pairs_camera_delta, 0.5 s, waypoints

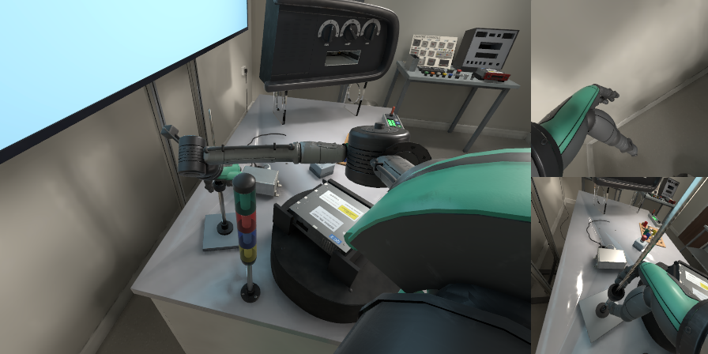R -129 21 655, -26 60 76, 65 -47 60, 38, tips 17 23 124, 24 76 126, 6 75 126, -10 43 56, -22 42 51. L -509 318 325, -2 78 63, 97 16 -17, 96, tips 15 12 123, 21 -106 124, 4 -106 125, -13 -107 122, -28 -104 102. Base. Head -42 38. Camera 1412, 3 -77 -64

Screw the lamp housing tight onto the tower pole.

R: position x=+1 y=-1 z=+1 rotation rx=+0.3 ry=-27.5 rz=-22.1 grip=-1 thumb thumb_x=+0 thumb_y=+0 thumb_z=+0 index index_x=+0 index_y=-1 index_z=+0 middle middle_x=+0 middle_y=+0 middle_z=+0 ring ring_x=+0 ring_y=+0 ring_z=+0 little little_x=+1 little_y=-1 little_z=+0 | L: position x=+0 y=+0 z=+0 | base forward=+0 left=+0 turn_left=+0.0
